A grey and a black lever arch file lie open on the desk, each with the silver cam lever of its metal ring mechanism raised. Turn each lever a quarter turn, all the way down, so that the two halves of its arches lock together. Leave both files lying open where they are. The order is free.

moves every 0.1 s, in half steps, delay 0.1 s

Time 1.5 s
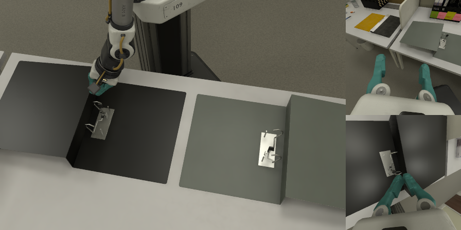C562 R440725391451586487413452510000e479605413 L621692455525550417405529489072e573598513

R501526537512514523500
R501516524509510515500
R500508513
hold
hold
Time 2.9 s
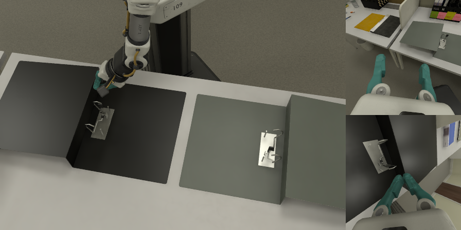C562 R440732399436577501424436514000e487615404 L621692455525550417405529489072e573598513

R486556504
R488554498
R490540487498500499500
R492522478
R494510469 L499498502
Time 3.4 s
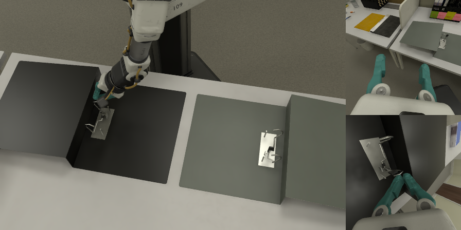C562 R437745398436576500424436514000e489629395 L621693455525551417405529489072e573598513

R494508466
R492512465
R492516465
R494520469
R495522472
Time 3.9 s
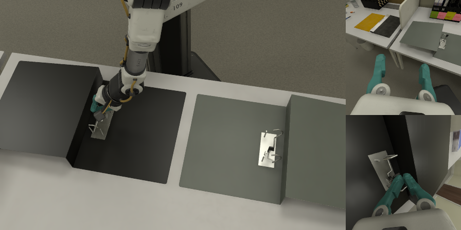C562 R435748389436577500424436514000e487632393 L621692455525550417405529489072e573598513

R495524478
R497528482
R497528487
R496526492
R498514496
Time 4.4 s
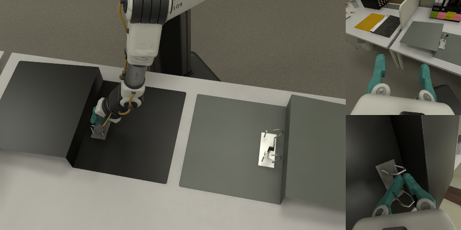C562 R434756384436577500424436514000e486639390 L621692455525550417405529489072e573598513

R500504500
hold
hold
R506480505
R512456510
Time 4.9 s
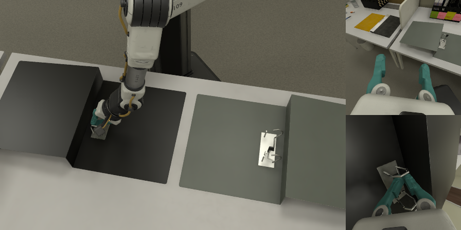C562 R434757383436577500424436514000e486641389 L621692455525550417405529489072e573598513

R521430515
R531418515497498500500
R554426503487494500500
R576444490476488498500
R589462483468486494500e547458549
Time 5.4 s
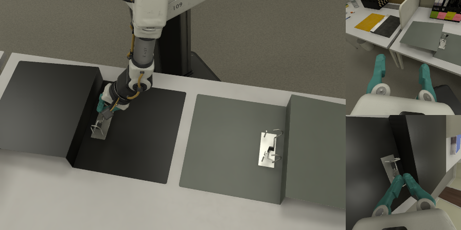C562 R444739385437577493423438515000e489624398 L621692455525550417405529489072e573598513

R592470477466486490500e538468545
R591476474466488488500e532474540
R591478474467490483500
R591482474470490480500
R591484474469492477500
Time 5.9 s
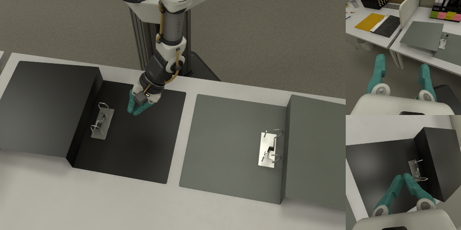C562 R469732379447577464415453523000e499616409 L621693455525550417405529489072e572598513

R590486476472492474500
R588488475475492471500
R588490475479494469500
R588490475481494466500
R587492476485494464500
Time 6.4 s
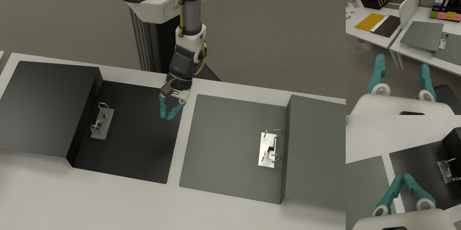C562 R493729372469576444405480525000e502613415 L622693455525550417405529489072e572598513

R587492476487494463500
R587494476489494463500
R587496476494494464500
R588496475498492462500
R590496476501492462500
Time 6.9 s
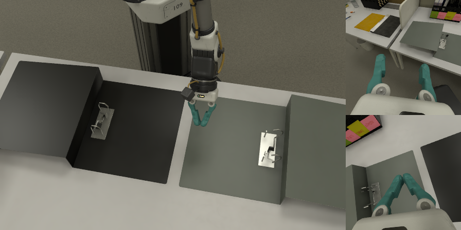C562 R516728366496577436403513522000e502613414 L622693455525550417405529489072e572598513

R590498476505492463500
R592502477508490462500
R594502477511488462500
R594504477514488465500
R594506477518486468500
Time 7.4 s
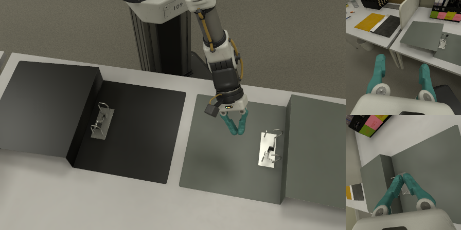C562 R541729359527577442411543516000e499617408 L622693455525550417405529489072e572598513

R593510478520484470500e468552445
R579510483518486476500e464554447
R561508483515488482500e469550456
R533504491509492489500e479532475
hold
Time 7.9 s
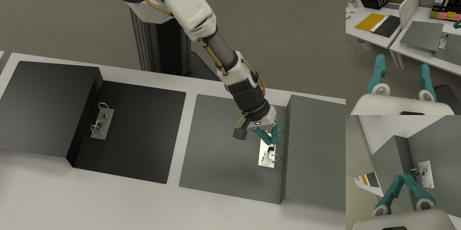C562 R561731355547577456419557515000e493629397 L622693455525550417405529489072e573598513

hold
R497498500
hold
R501512496
R504534485501500498500e497542479
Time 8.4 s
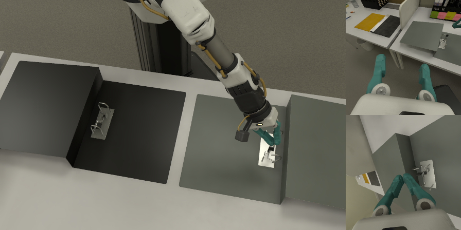C562 R562732354549576458420559514000e492630395 L621693455525550417405529489072e572598513

R507550485e498558475
R506556492e501558480
R505548504e503548487
R503532518e502534491
R503518528
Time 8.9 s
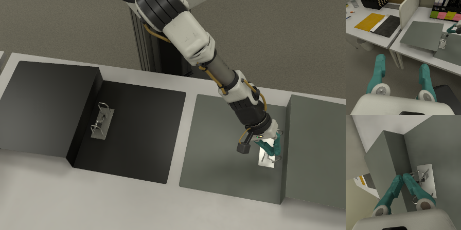C562 R564744353549577459421559515000e492643391 L622693455525551417405529489072e572598513

R503510534
R505514535
R506516536
R504520532
R503522528
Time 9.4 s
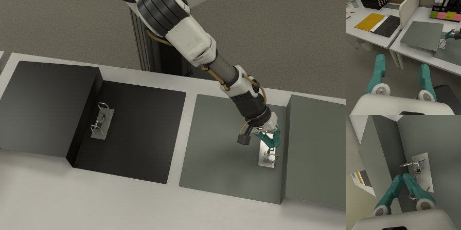C562 R566748361549576458421559515000e493646390 L621693455525550417405529489072e572598513

R502524523
R502524517
R501524514
R500524510
R498518506
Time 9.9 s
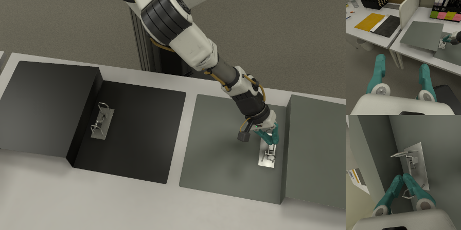C562 R567755366549577459421559515000e494652390 L622693455525550417405529489072e572598513

hold
R497502503
hold
hold
R494482501502500501500
R487458500
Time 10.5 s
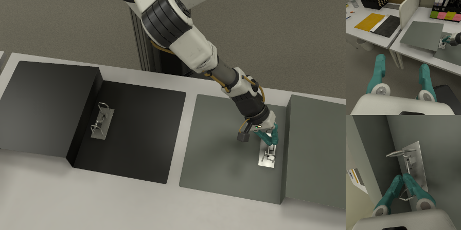C562 R567756366549576458421559515000e494654390 L621693455525550417405529489072e572598513

R480430499
R475414502500500500540
R471406510500500500540
R469408516500500500540
R467412524502500501540
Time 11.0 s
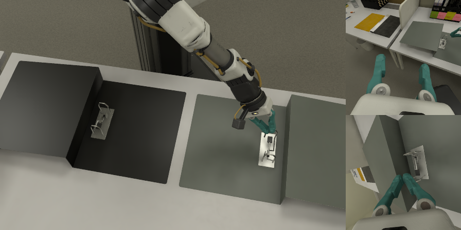C562 R562739367549577458421559515000e489637392 L621693455525550417405529489072e572598513

R468416533502500501540
R470428530500500500540
R475444524
R486468514
hold
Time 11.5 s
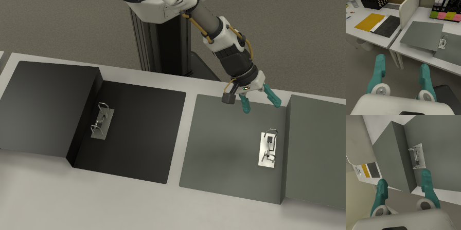C562 R554719374549577458420559515072e482618401 L621692455525550417405529489072e572598513

hold
hold
hold
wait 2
R496498502
hold
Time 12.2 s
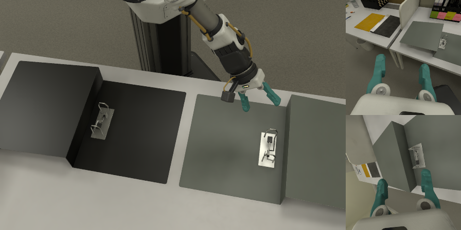C562 R554719374549577459420559515072e482616402 L621692455525550417405529489072e572598513

hold
R499498502
hold
hold
hold
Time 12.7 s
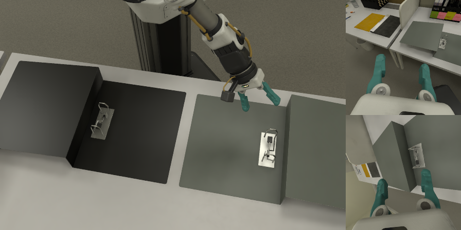C562 R554719375549577459420559515072e481616402 L621693455525550417405529489072e572598513

hold
hold
hold
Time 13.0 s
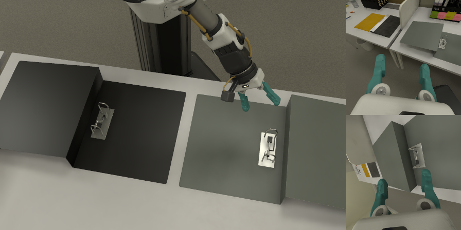C562 R554719375549577459420559515072e481616402 L621693455525550417405529489072e572598513

hold
hold
hold
hold
hold
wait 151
done
